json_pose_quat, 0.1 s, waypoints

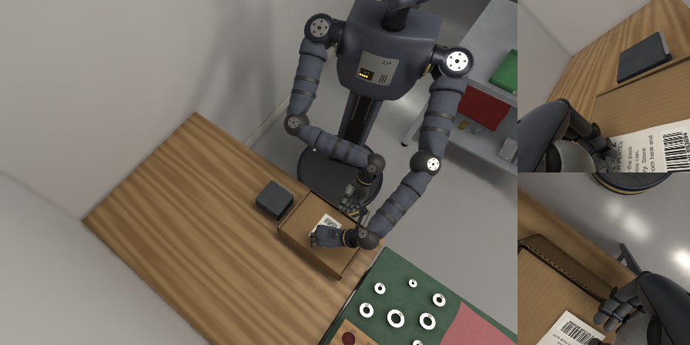R 521 53 137, 85 -25 -47, -45 13 -88, 14, tips 15 32 124, 21 62 125, 4 61 125, -13 62 122, -27 64 109. L 653 14 99, 2 -22 -97, -12 97 -22, 0, tips 15 -44 123, 21 -51 126, 5 -49 125, -12 -51 122, -28 -63 109. Base. Camera 1051 4 1386, -39 -21 -89, -39 92 -5
{"right": {"position": [0.521, 0.053, 0.137], "rotation": [0.307, -0.513, 0.686, -0.414], "gripper": 0.014, "thumb": [0.015, 0.032, 0.124], "index": [0.021, 0.062, 0.125], "middle": [0.004, 0.061, 0.125], "ring": [-0.013, 0.062, 0.122], "little": [-0.027, 0.064, 0.109]}, "left": {"position": [0.653, 0.014, 0.099], "rotation": [0.006, -0.060, 0.992, -0.113], "gripper": 0.000, "thumb": [0.015, -0.044, 0.123], "index": [0.021, -0.051, 0.126], "middle": [0.005, -0.049, 0.125], "ring": [-0.012, -0.051, 0.122], "little": [-0.028, -0.063, 0.109]}, "base": [0.000, 0.000, 0.000]}

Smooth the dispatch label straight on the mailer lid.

{"right": {"position": [0.521, 0.053, 0.136], "rotation": [0.308, -0.513, 0.685, -0.415], "gripper": 0.015, "little": [-0.028, 0.064, 0.109]}, "left": {"position": [0.654, 0.014, 0.097], "rotation": [0.005, -0.060, 0.992, -0.112], "gripper": 0.001, "thumb": [0.017, -0.057, 0.118], "index": [0.020, -0.041, 0.122], "middle": [0.004, -0.047, 0.124], "ring": [-0.013, -0.051, 0.122], "little": [-0.027, -0.064, 0.109]}}
